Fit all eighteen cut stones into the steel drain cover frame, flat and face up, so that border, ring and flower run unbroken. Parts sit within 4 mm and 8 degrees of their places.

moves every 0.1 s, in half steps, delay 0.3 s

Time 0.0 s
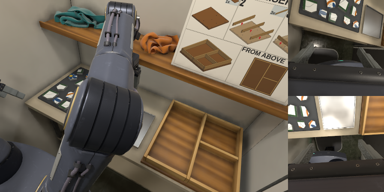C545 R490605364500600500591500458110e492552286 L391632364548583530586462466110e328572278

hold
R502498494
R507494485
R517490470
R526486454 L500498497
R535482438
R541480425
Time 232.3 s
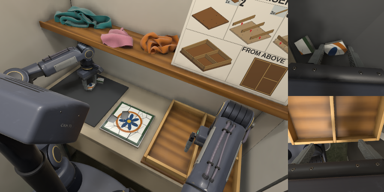C545 R568642317500600500591500458110e526604254 L443677435501600500444501417057e384632385

L521496478500462500500
L522496479500462500500
L521498481500464500500
L521498478500462500500
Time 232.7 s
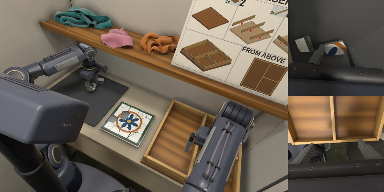C545 R568642317500600500591500458110e526604254 L446675432500600500460501408057e386629384

L521496478500462500500
L522496479498462499500e510492498
L521498481498464499500e510494498
L521500478500462500500e511492496
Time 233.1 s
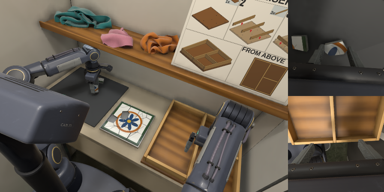C545 R568642317500600500591500458110e526604254 L452675428500600500491500400057e388626383

L521498478500462500500
L521498478501464498500
L519500480501462498500
L521500478500462500500
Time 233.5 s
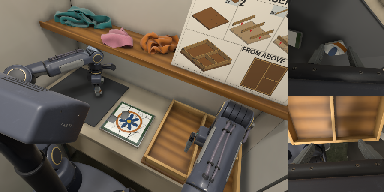C545 R568642317500600500591500458110e526604254 L456675424500600500519500402057e391624382

L521498481500464500500
L521498478500464500500
L519498477500462500500e510494498
L521498478500462500500
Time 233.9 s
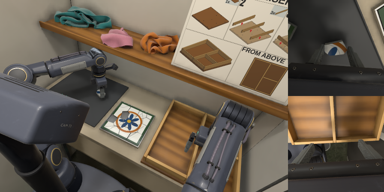C545 R568642317500600500591500458110e526604254 L461675419500600501546500411057e393621380

L521498481498462499500
L519498480498462499500
L519498480501462498500
L519498480501464498500
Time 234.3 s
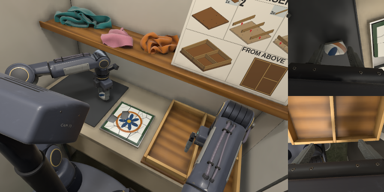C545 R568642317500600500591500458110e526604254 L466675415500600501569501427057e396619380

L518498478500464500500
L519498480500462500500
L521498481500462500500
L521498478500462500500e514498502
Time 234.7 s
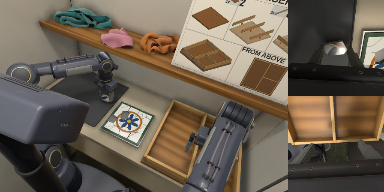C545 R568642317500600500591500458110e526604254 L470675412500600501584500446057e399617378

L521500478500464500500
L521500478500464500500
L522498477500462500500
L521498478501462498500
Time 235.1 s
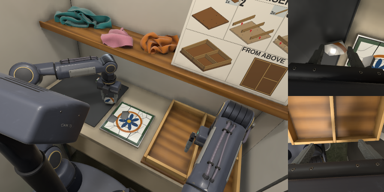C545 R569642317500600500591500458110e526604254 L475674407500600501597500476057e403616377

L519500480501462498500
L521500481498462499500
L522500479498462499500
L521498478500462500500
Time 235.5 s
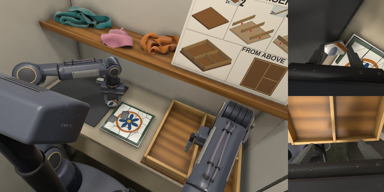C545 R569642317500600500591500458110e526604254 L480675402500600501600500503057e406614376

L518496478500464500500
L519496480501464498500
L521498481501462498500e517500501
L521498481500462500500
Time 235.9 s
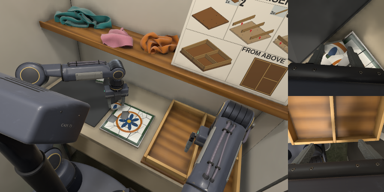C545 R569642317500600500591500458110e526604254 L484675398500600500595500531057e410613375

L521500478500462500500
L519498477500464500500
L521498478500464500500
L521498481500462497500
